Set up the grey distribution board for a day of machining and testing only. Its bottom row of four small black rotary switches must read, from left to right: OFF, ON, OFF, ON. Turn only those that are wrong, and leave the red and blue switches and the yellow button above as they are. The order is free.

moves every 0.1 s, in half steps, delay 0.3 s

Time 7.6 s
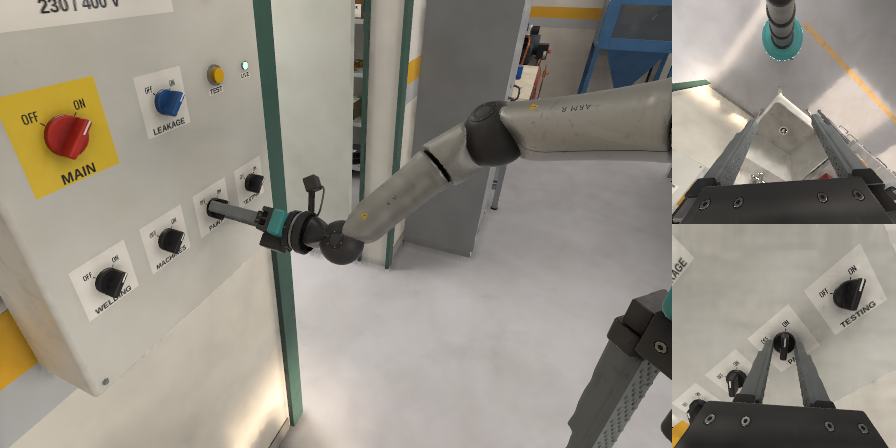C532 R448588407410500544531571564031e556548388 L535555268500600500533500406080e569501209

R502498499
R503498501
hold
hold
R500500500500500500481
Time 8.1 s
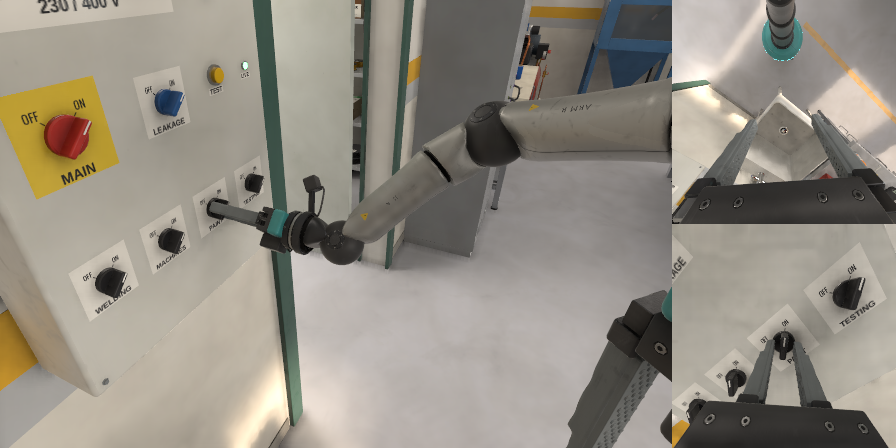C532 R448589407410500543531571564022e556548388 L535555268500600500533500406080e569501209

hold
hold
hold
R501502502505500497500
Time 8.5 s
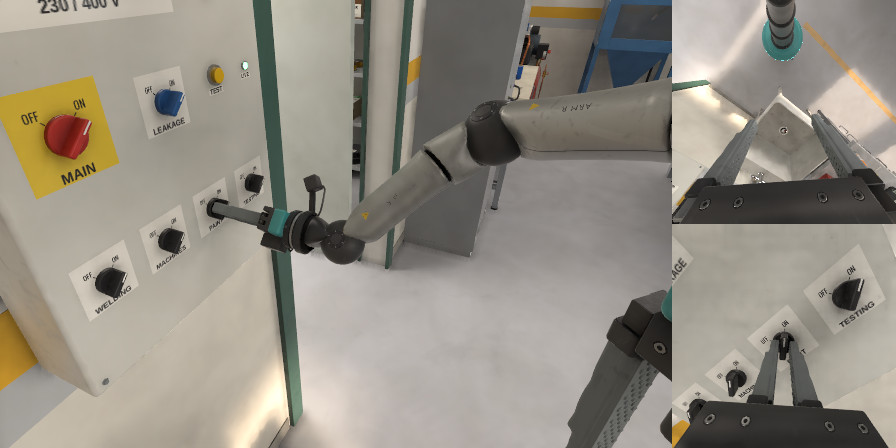C532 R448589407410500543531571564010e556548388 L535555268500600500533500406080e569501209

R501500502536500483500
R501500502573500466500
R501500502590500457500
R501500502596500456500
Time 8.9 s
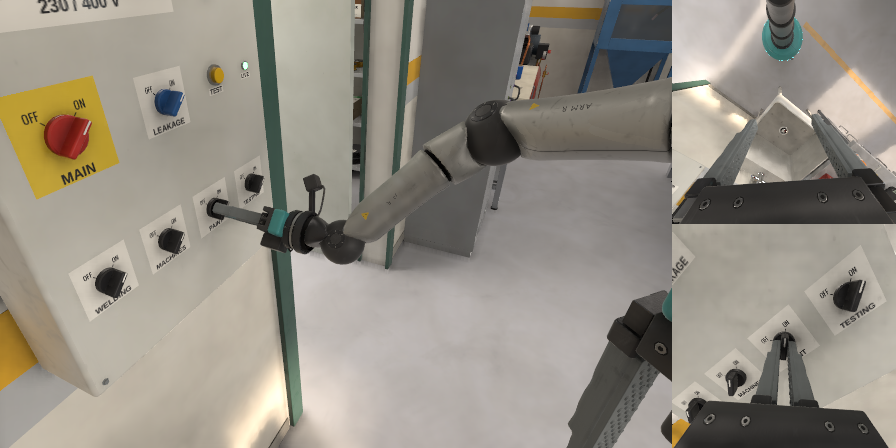C532 R448588407410500543532567567010e556547388 L535555268500600500533500406080e569501209

R498500501600500454500
R498500501600500454500
R498500501594500455500
R498500501585500460500
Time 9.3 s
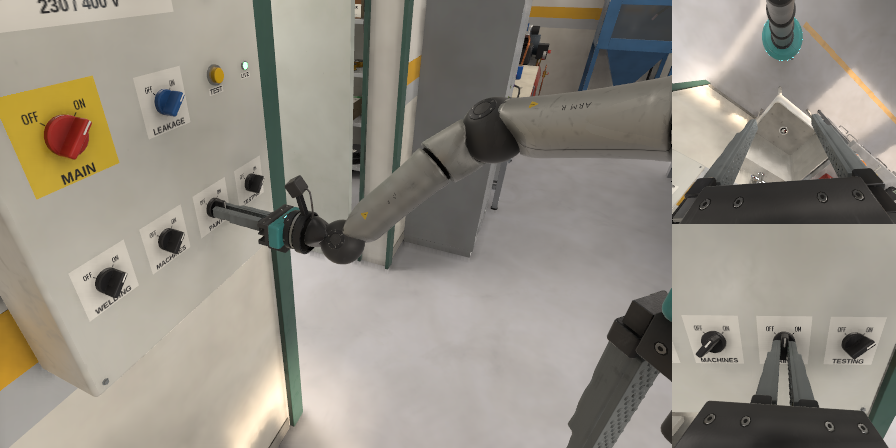C532 R449588407410500543543498590010e555546388 L535555268500600500533500406080e569501209

R498500501552500475500
hold
hold
R498500501500500500500
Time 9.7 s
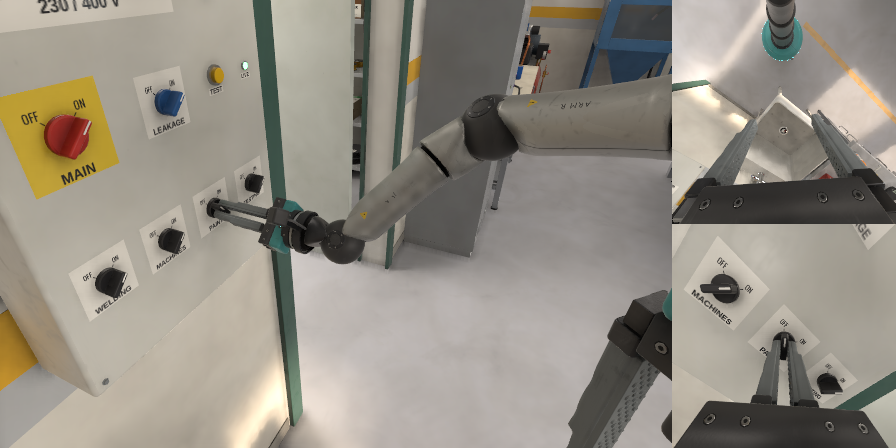C532 R449588407410500544532432566010e554545388 L535555268500600500533500406080e569501209

R500500500500500500521
hold
R505500497
R523500488498500501500
R537500476493500504500
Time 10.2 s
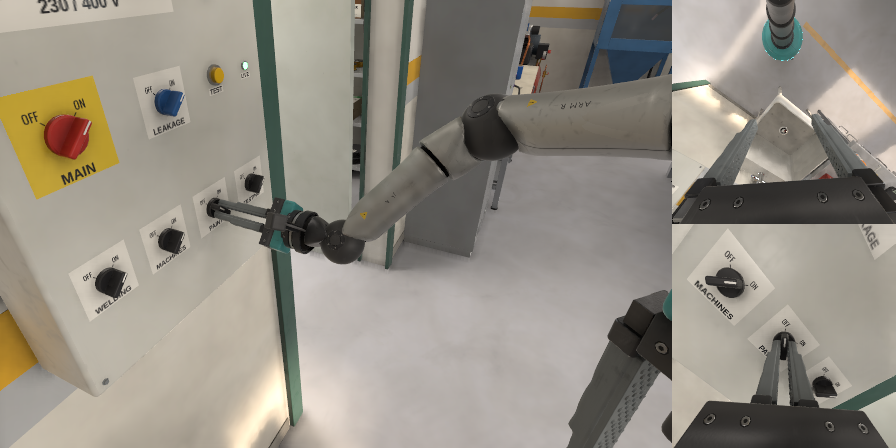C532 R449588407410500544531429564010e554545388 L535555268500600500533500406080e569501209

R524500451473500512500
R500498432453500523500
R481500422444500527500
R473502424441500529500e471522470
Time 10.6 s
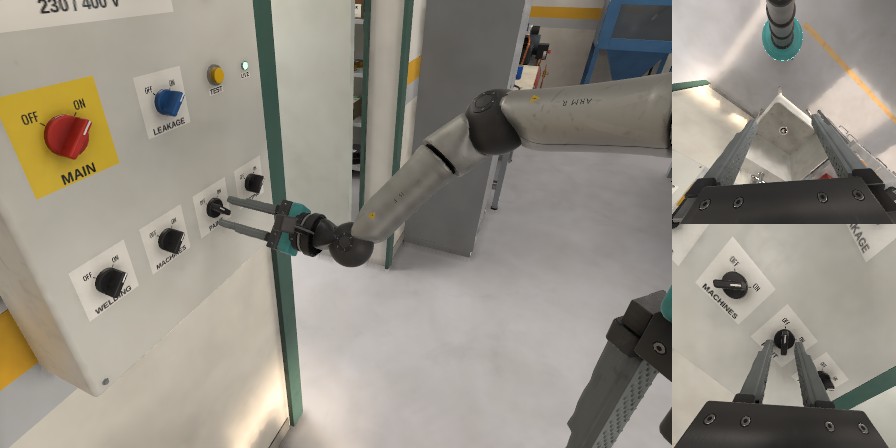C532 R453588405410500544532431565031e556544390 L535555268500600500533500406080e569501209

R470500426441500529500
R465496426441500529500
R464498424442500528500
R464500424442500528500
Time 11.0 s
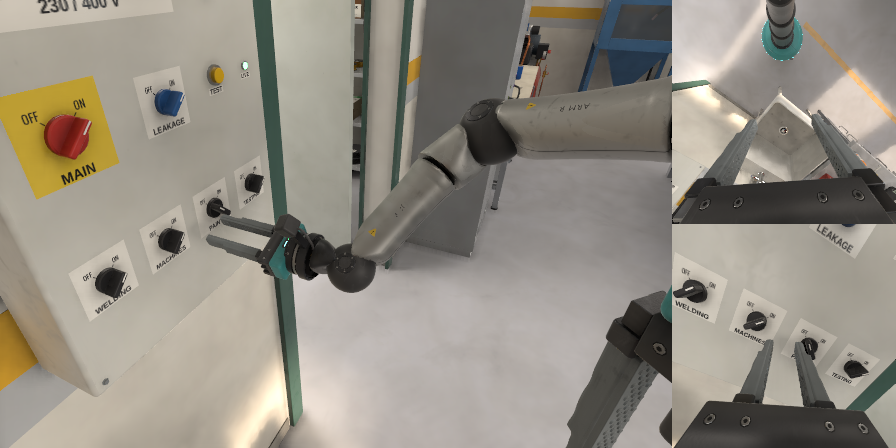C532 R451588389410500544541469586031e553547386 L535555268500600500533500406080e569501210

R462502425441500529500
R461502426442500528500
R458502429442498528500
R456500438444498527500
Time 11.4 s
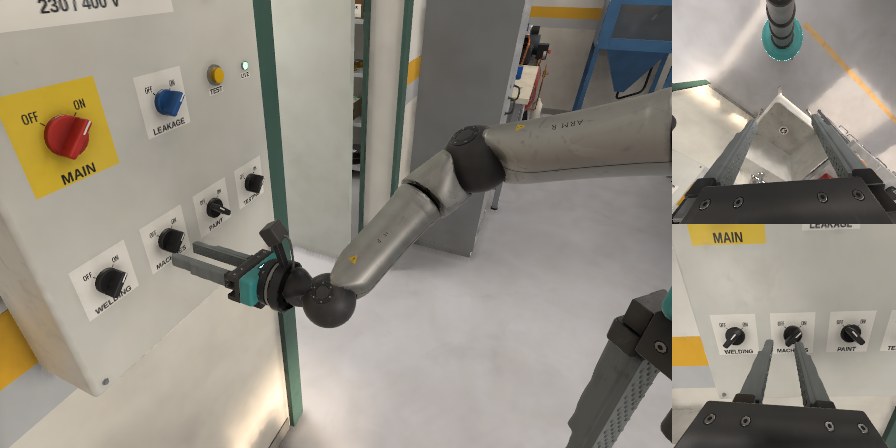C532 R443588372410500544543518588031e546554377 L535555268500600500533500406080e569501210

R449500468460500519500
R448502496478500509500
R462500509490500503500
R478500509
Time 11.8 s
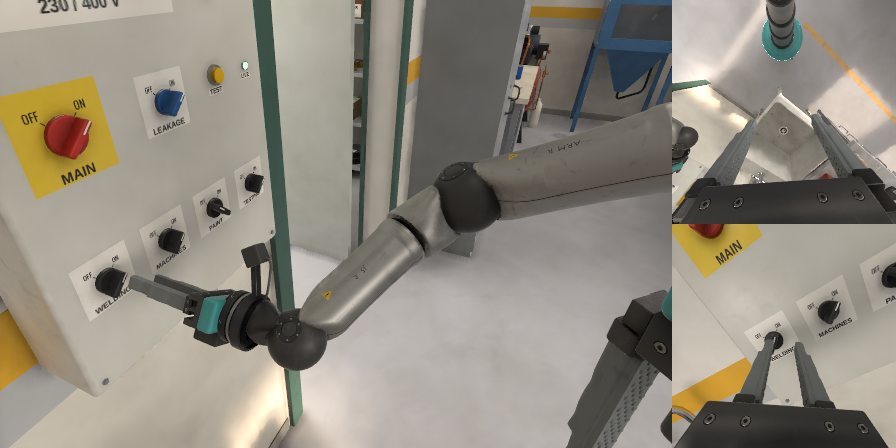C532 R435589359410500543535558574031e540560362 L535555268500600500533500406080e569501210

R492500506500500500500
hold
R500502500
hold
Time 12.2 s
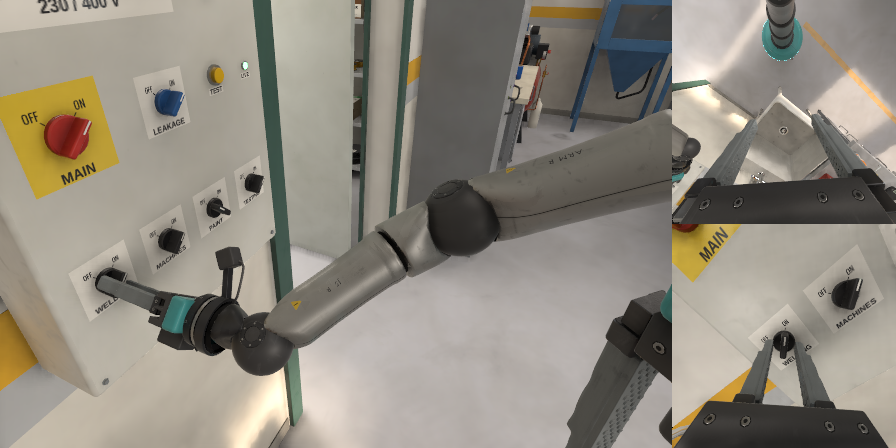C532 R425589358410500544531571563031e536561353 L535555268500600500533500406080e569501210

hold
R500498500500500500488
hold
R498498501
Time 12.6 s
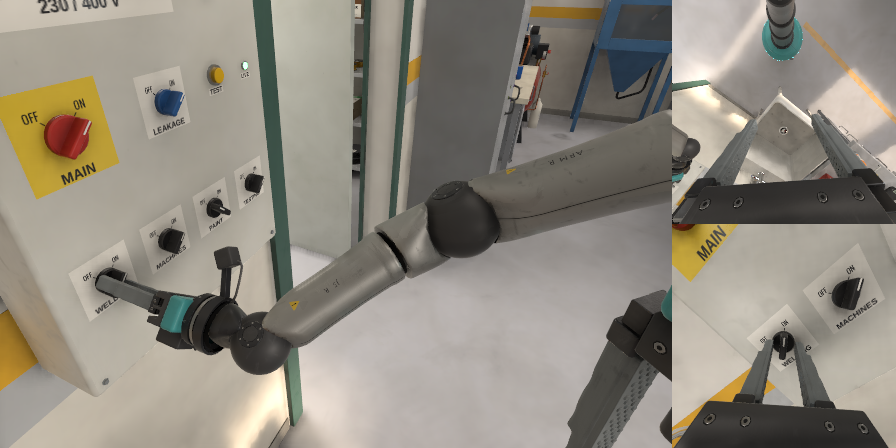C532 R425589358410500544531571564031e536561353 L535555268500600500533500406080e569501210

hold
hold
R500500500500500500481
hold
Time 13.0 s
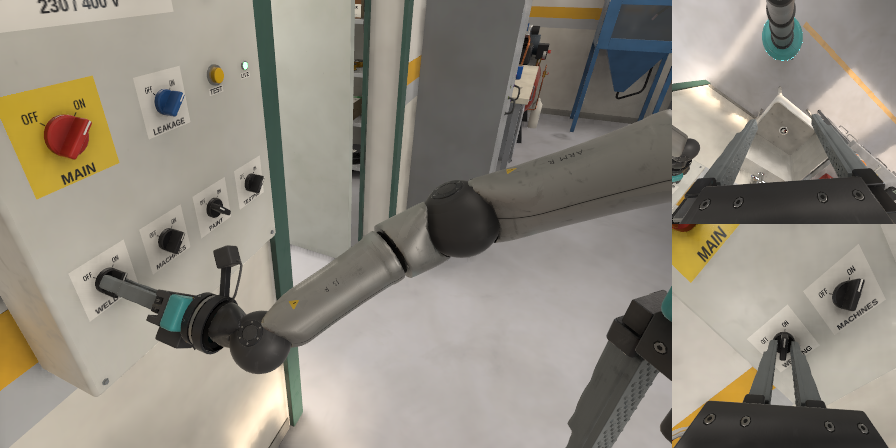C532 R425588358410500544531571563019e536561353 L535555268500600500533500406080e569501210

hold
hold
R500500500505500497500
R500500500536500483500
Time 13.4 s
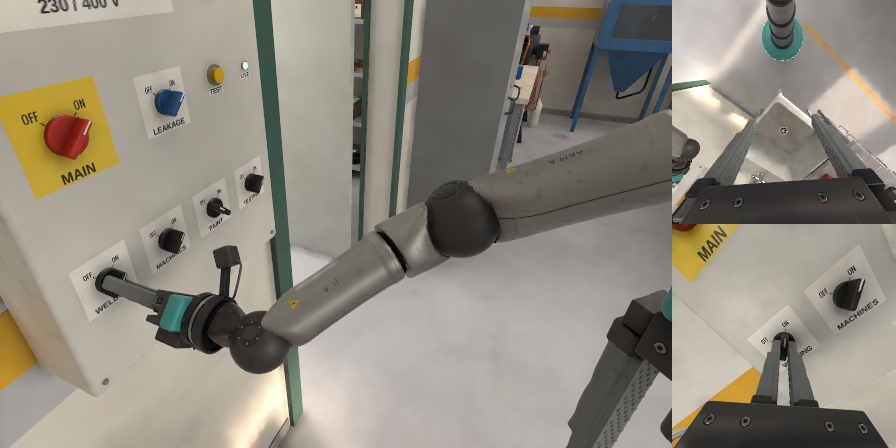C532 R424588358410500544531571564010e536561353 L535555268500600500533500406080e569501210

R500500500573500466500
R500500500590500457500
R498500501597500453500
R498500501599500452500
R500500500599500452500
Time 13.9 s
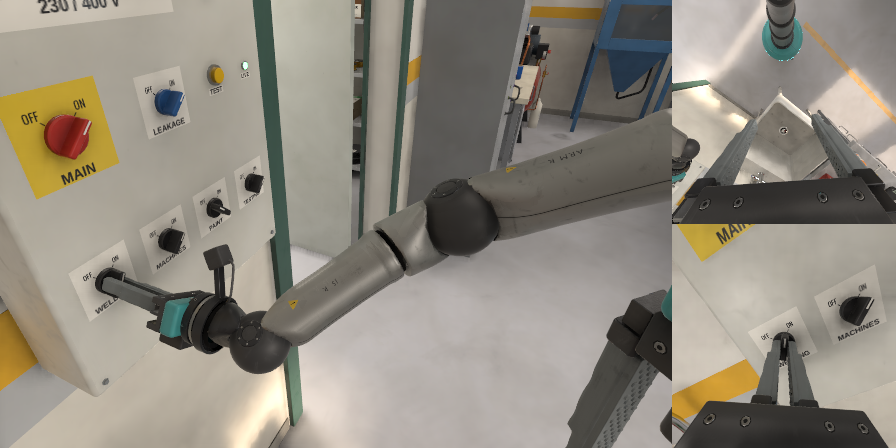C532 R424588358410500544539546580010e536560353 L535555268500600500533500406080e569501210

R499500498596500454500
R499500498583500461500e492484498
R499500498550500476500
R499500498518500491500
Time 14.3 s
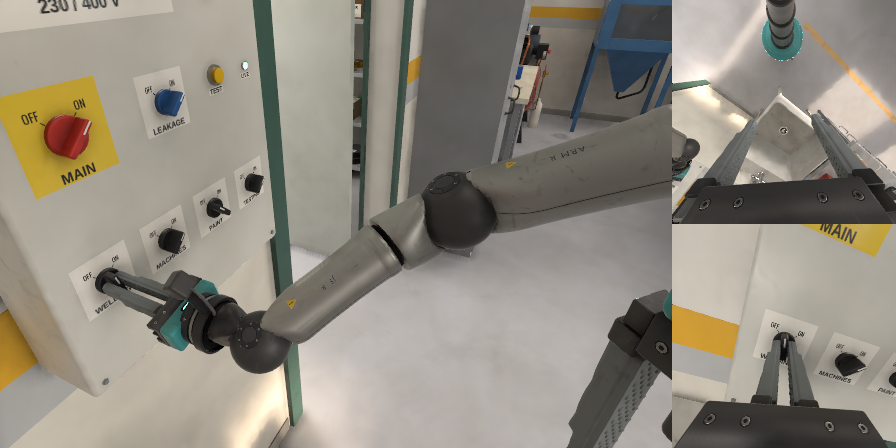C532 R424588358410500544543477587010e535557353 L535555268500600500533500406080e569501210

hold
hold
R501500497500500500522
R504500495500500500538
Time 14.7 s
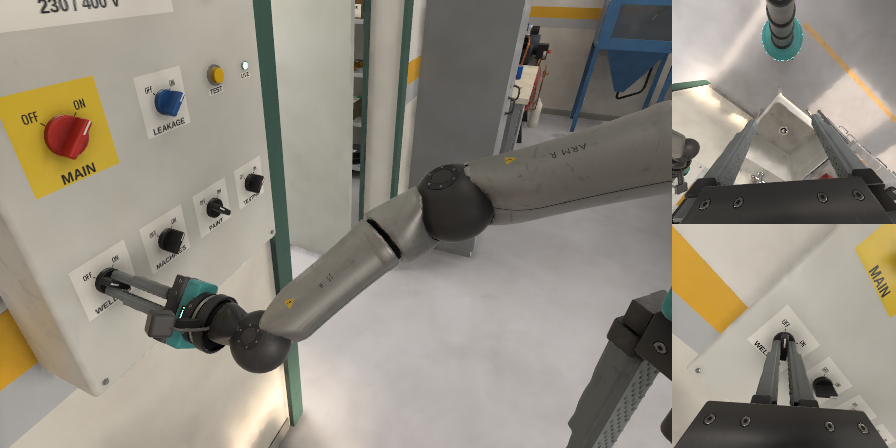C532 R424588358410500544531429564010e533555353 L535555268500600500533500406080e569501210

R518500491
R534500487500500500540
R550502478500500500535
R564502471500500500540
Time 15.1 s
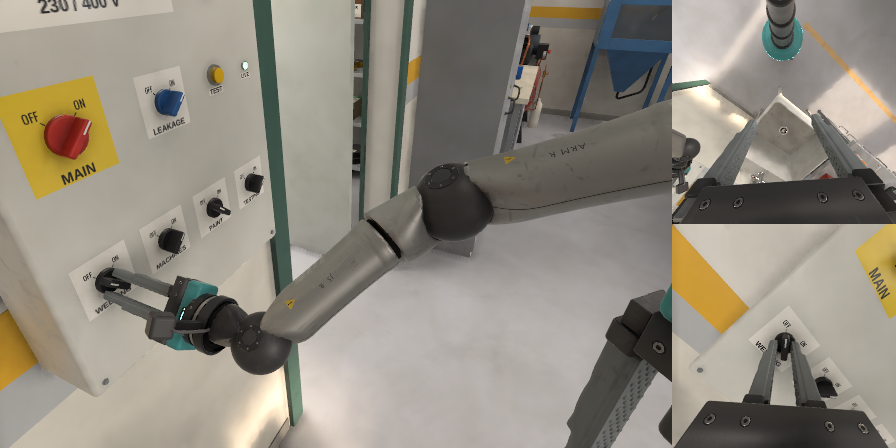C532 R425588357410500543531429563024e534555353 L535555268500600500533500406080e569501210

R566500470500500500533
R557498475
R541500483
R526500489
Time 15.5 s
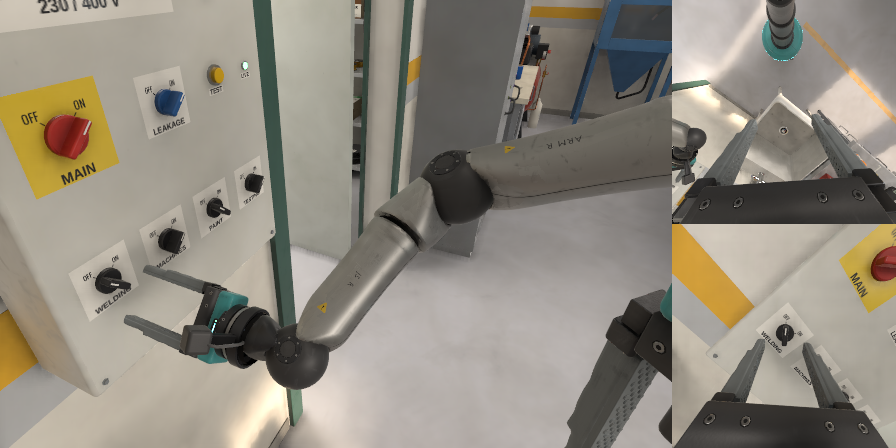C532 R437589352410500543530429564060e536555361 L535555268500600500533500406080e569501210

R511498494
hold
hold
R500500500
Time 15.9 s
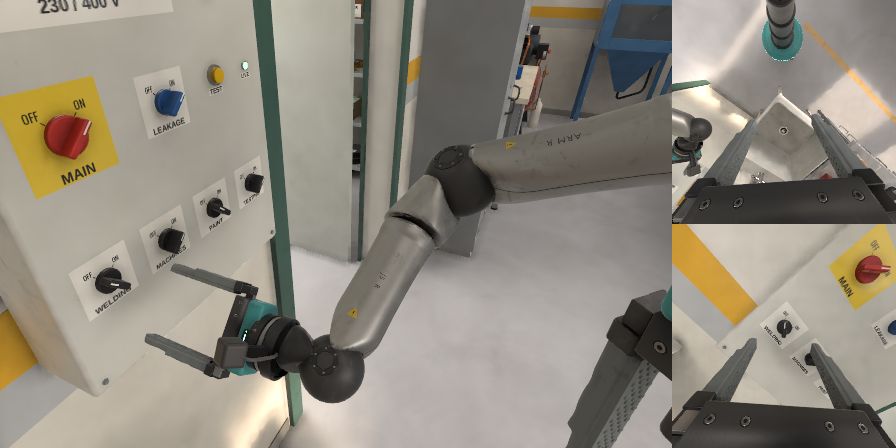C532 R445588348410500543530429564079e539555365 L535555268500600500533500406080e569501210

hold
hold
hold
hold
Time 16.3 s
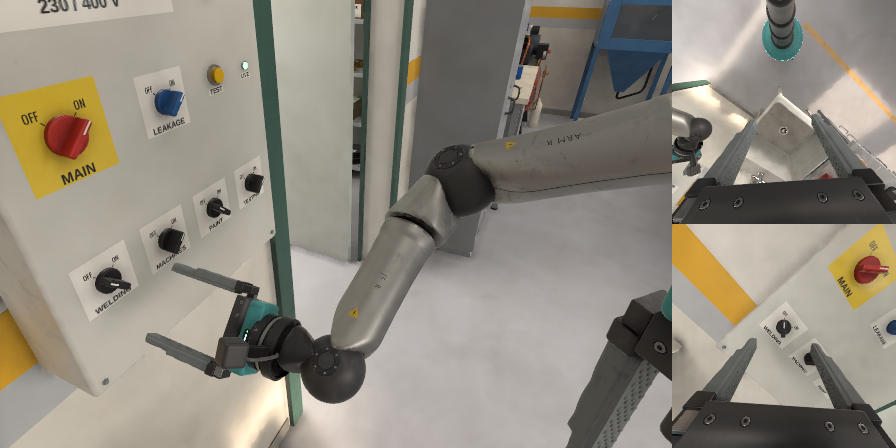C532 R445588348410500543531429564079e539555365 L535555268500600500533500406080e569501210

hold
hold
hold
hold
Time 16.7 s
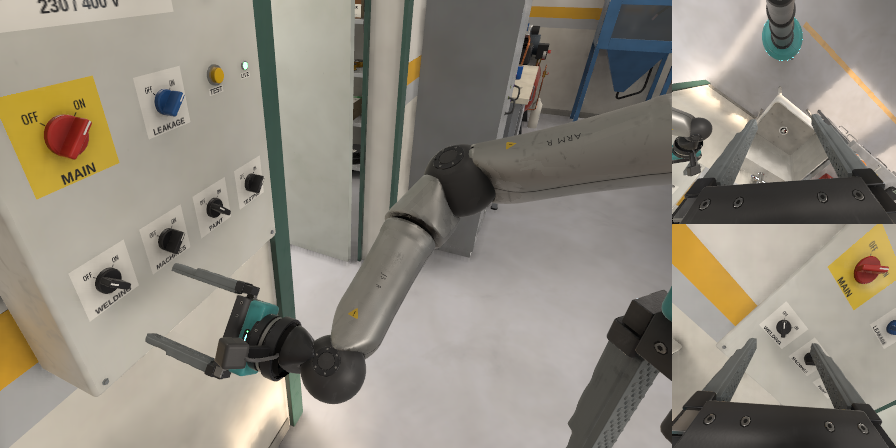C532 R445588348410500543531429564079e539555365 L535555268500600500533500406080e569501210

done
